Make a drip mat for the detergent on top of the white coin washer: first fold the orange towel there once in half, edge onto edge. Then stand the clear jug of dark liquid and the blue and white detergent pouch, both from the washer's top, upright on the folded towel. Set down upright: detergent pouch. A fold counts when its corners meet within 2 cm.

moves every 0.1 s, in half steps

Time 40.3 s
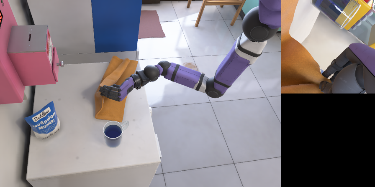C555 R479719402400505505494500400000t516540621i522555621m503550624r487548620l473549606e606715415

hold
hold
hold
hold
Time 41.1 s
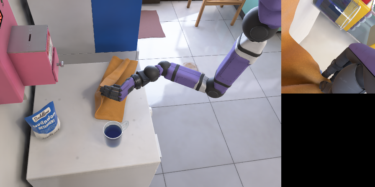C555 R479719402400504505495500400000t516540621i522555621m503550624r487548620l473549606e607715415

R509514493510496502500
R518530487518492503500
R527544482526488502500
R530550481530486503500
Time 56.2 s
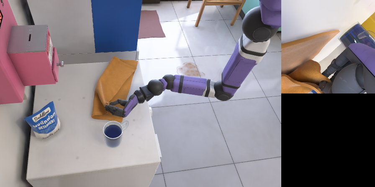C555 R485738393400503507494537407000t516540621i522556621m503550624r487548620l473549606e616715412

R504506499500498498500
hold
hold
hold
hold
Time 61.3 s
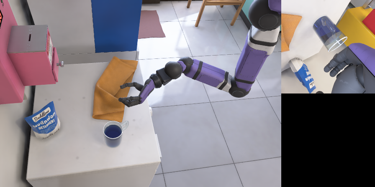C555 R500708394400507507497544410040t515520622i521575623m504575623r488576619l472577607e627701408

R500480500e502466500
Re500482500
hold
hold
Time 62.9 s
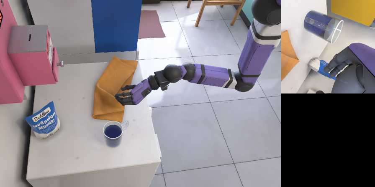C555 R499715397417543534469513406038t515521622i521574623m504574623r488575619l472576607e630696412

R497516506477526480500
R495516505477526480500
R495516505477526482500
R495516507477526482500
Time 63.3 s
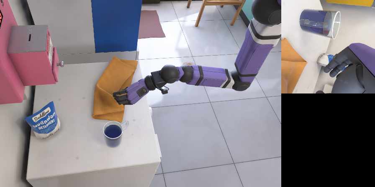C555 R499719398430560539453503412038t515521622i521574623m504574623r488575619l472576607e627697413

R497516506477524482500
R495516507477524482500
R495518507477526480500
R495516507475526480500
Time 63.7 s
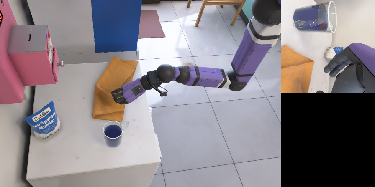C555 R498723400447575539438497421038t515521622i521574623m504574623r488575619l472576607e622697413

R495518507475524482500
R494518509477524482500
R495518507477526480500
R495516507477526480500
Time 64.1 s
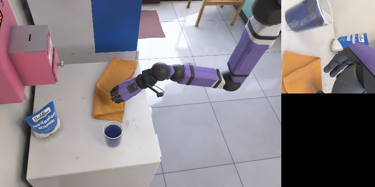C555 R498727401464588533425494435038t515521622i521574623m504574623r488575619l472576607e616698413

R494518509477526482500
R494518509477524482500
R494518509477524482500
R494518509477526482500
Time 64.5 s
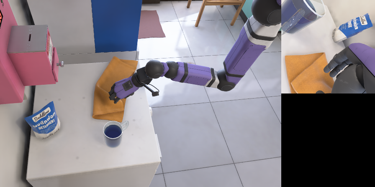C555 R497731402482596522414495450038t515521622i521574623m504574623r488575619l472576607e610698413

R496520510475526480500
R496520510475524480500
R494518511477524482500
R495514507482520487500
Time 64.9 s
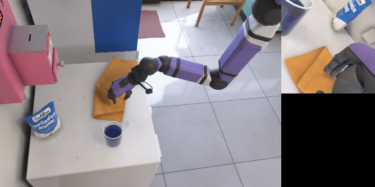C555 R497735404498600507406500466038t515521622i521574623m504574623r488575619l472576607e603697414

R497510506488514490500
R500506502493508493500
hold
hold
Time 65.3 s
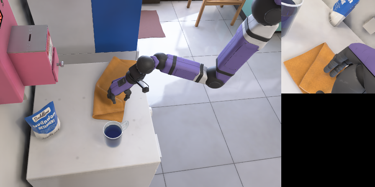C555 R497737404503600501404504473038t515521622i521574623m504574623r488575619l472576607e600697415

R500500500
R498504500
R498518498
R498532498
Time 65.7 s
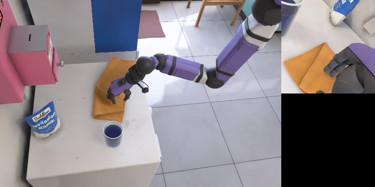C555 R497738404503600501404504473038t515521622i521574623m504574623r488575619l472576607e600697415

R500538498
R498534500
R500528498
R500522500
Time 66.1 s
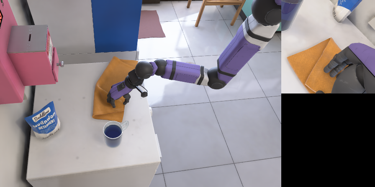C555 R496745404504600501404504473038t515521622i521574623m504574623r488575619l472576607e602697414

R500512500
hold
R500500500
hold
Rt500504500i500496500m500496500r500496500l500492500
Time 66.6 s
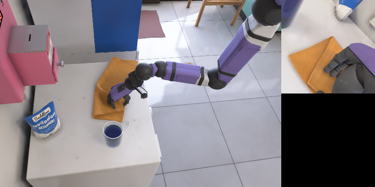C555 R496747404503600501404504473038t515521622i521574623m504574623r488575619l472576607e602697414

Rt500505500i500495500m500495500r500495500l500491500
Rt500505500i500495500m500495500r500495500
Rt500504500i500494500m500495500r500495500l500494500
Rt500504500i500494500m500495500r500495500l500495500
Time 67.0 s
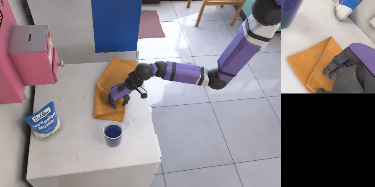C555 R496747404503600501404503473027t515526622i521568623m504568623r488569619l472566607e602697414

Rt500504500i500494500m500495500r500495500
Rt500504500i500494499m500495500r500495500l500496500
Rt500505500i500495499m500495500r500495500
Rt500505500m500494500r500495500
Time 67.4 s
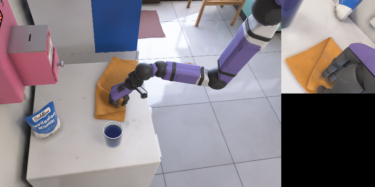C555 R496747404503600501404504473015t515531622i521560622m504562623r488562619l472561607e602697414

Rt500505500m500494500r500495500l501498500
Rt500505500m500494500r500495500l501498500
Rt500505500m500494500r500495500l500497500
Rt500505500m500494500r500495500l500497500
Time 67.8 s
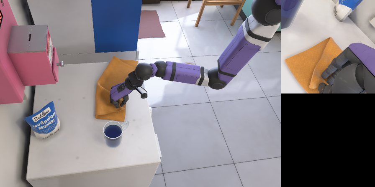C555 R496747404503600501404504473005t515537622i521559622m504555624r488556620l473558608e602697414

Rt500505500i500505501m500494499r500495500l500497500
Rt500506500m500493499r500495500l500496499
Rt500507499r500495500l500495499
Rt500508498i500501500r500496500
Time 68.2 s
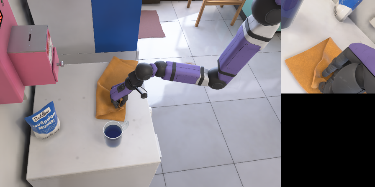C555 R496747404503600501404503473004t515539624i521564623m503552625r488550620l472553607e602697414

Rt501512495i500495499m501493497r500500499l500499500
Rt503527486i500486496m502489494r500501500
Rt506539475i499479493m502484491
Rt506540472i499480492m501482490
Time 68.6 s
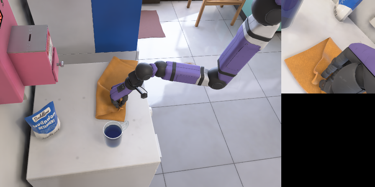C555 R496747404503600501404503473000t517543622i521558622m505553625r488550620l472552607e602697414

hold
hold
Ri497481493
R500496500
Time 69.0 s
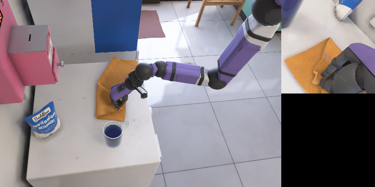C555 R496747404503600501404504473000t516545621i520558622m504553625r488550620l472552607e602697414

R501480496500504500500
R499464494500508500500i501480492r500499500l500499500
R498454486500512502500t506538473
R498456477500514502500
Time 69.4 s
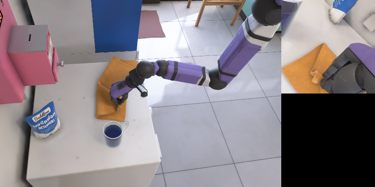C555 R496739402502600501402503479000t516545621i519559622m504553625r487549620l472551607e603697414

R499470467500518500500
R496486463500522500500
R498498461500522500500
R500510462500520502500
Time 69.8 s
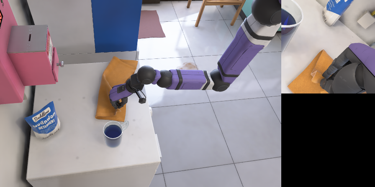C555 R496737394503600500400502493000t516545621i519559622m504553625r488549620l472551606e604698411

R500518464502518502500
R499524469502514500500
R499520480500510500500
hold
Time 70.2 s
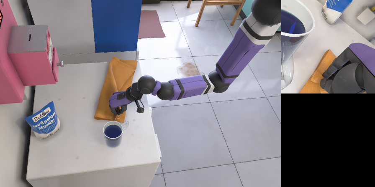C555 R496741389502600499400502502000t516545621i519559622m504553625r488549620l472551606e602697409

R500504498
hold
hold
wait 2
R502508500
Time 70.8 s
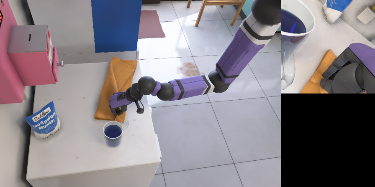C555 R496741388502600499400502502000t516545621i519559622m504553625r488549620l472551606e602697409

R504518499
R506522499
R504518499
R502512500
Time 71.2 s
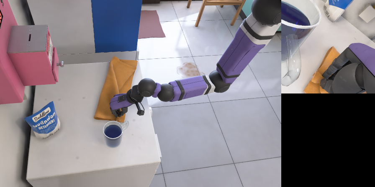C555 R497745388502600499400502502000t516545621i519559622m504553625r488549620l472551606e603697410

hold
hold
hold
R500498500t505533478i501483494m501485492r500502500l500502500
Rt502513492i502495499m500501498r499510501l498510502
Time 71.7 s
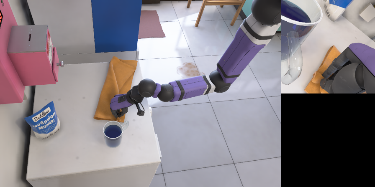C555 R497745388502600499400502502000t516545621i520559622m504553625r487550620l472553607e604697410

R500496500t499486500i501510501m500515498r499524502l499518502
Rt498476501i501514501m500519498r500519500l500519501
R500496500t498473501i500515500m500518498r501511499
R500496500t499485501i500508500m500509499r501506498l501508499
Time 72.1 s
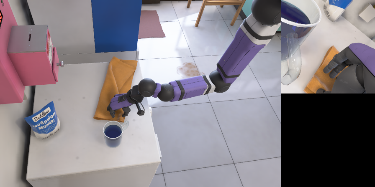C555 R497744388502600499400502502037t515522622i521574623m504573623r487571620l471573608e604697410

R498486500t500496500i500502500
R498474500l501503500
R499452504m500499500
R504440515500502500500
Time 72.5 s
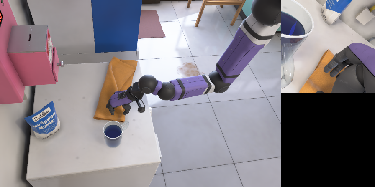C555 R497737389502600499400502502039t515521622i521574623m504574622r488574619l472576607e603697409

R506452546500508500500
R511476579500514498500
R517496604500518498500
R516504610500518498500
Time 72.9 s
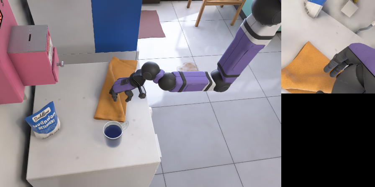C555 R499733405502600499401502512038t515521622i521574623m504574622r488574619l472576607e604698411

R517510612500518498500
R515510612502520500500
R515510612502520500500
R516510610500518500500
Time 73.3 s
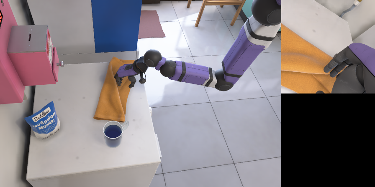C555 R502734428502600499403503525038t515521622i521574623m504574622r488574619l472576607e609698413

R515510612500518500500
R518510611500520500500
R515508604500518500500
R513506593500516500500
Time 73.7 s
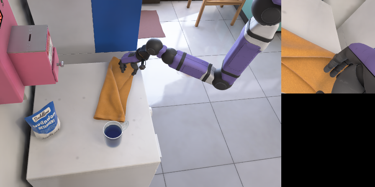C555 R505736451503600498407503538038t515521622i521574623m504574622r488574619l472576607e608698414

R510506573500512498500
R506502550500508500500
R504502525502504500500
hold
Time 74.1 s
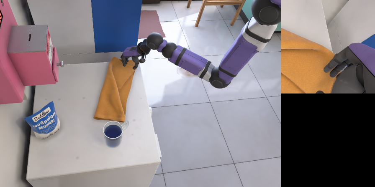C555 R506737460503600499409503542038t515521622i521574623m504574622r488574619l472576607e606698416

R500500498
hold
hold
hold
R500518500
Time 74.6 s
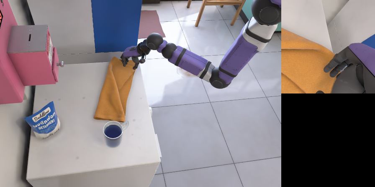C555 R506737459503600499409503542038t515521622i521574623m504574622r488574619l472576607e606698416

R500534500
R502540498
R500534500
R500528500
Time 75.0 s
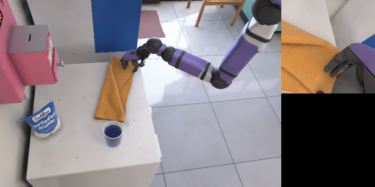C555 R506744459503600499409503542038t515521622i521574623m504574622r488574619l472576607e607698415

R500522500
R500514500
hold
hold
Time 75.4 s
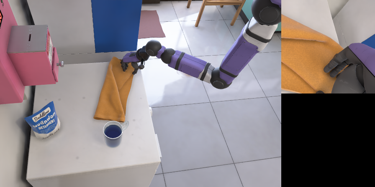C555 R506747459503600499409503542038t515521622i521574623m504574622r488574619l472576607e607698415

hold
Rt500504500i500496500m500497500r500496500l500495500
Rt500505500i500495500m500496500r500495500
Ri500495500r500495500l500494500
Rt500504500i500494500m500496500r500495500l500493500
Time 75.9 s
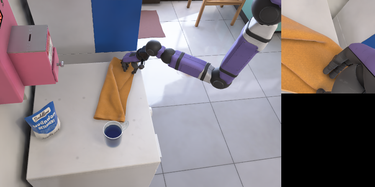C555 R506747459503600499409503542029t515525622i521569623m504570622r488569619l472570608e607698415

Rt500504500i500495500m500496500r500495500l500493500
Rt500504500i500494499r500495500l500494500
Rt500504500i500494499m500496500r500495500l500496500
Rt500504500m500496500r500495500l500496500
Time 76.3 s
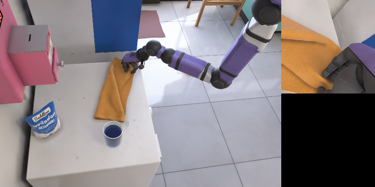C555 R506747459503600499409503542019t515530622i521562622m504565622r488563619l472563608e607698415

Rt500505500i500498500m500496500r500495500
Rt500505500i500499500m500496500r500495500l500496500
Rt500505500i500498500m500496500r500495500
Rt500505500m500496501r500495500l500496500
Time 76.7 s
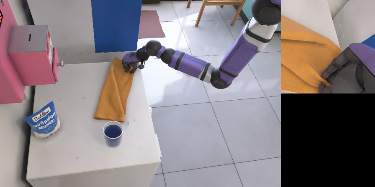C555 R506747459503600499409503542012t515534622i521561622m504561623r488557619l472559608e607698415

Rt500505500m500496500r500495500l500496500
Rt499505500i500496499m500495500r500495500l500496499
Rt499505500i500495499m500494500r500495500l500495499
Rt500505500m500494500r500495500l500495499
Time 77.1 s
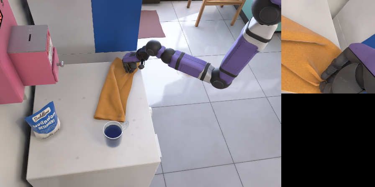C555 R506747459503600499409503542001t515540623i521557622m504555624r488550620l472553607e607698415

Rt500506499m500494499l501500500
Rt500507499i500496499m500493499l501498500
Rt500506499i500495499m500493499
Rt500502499
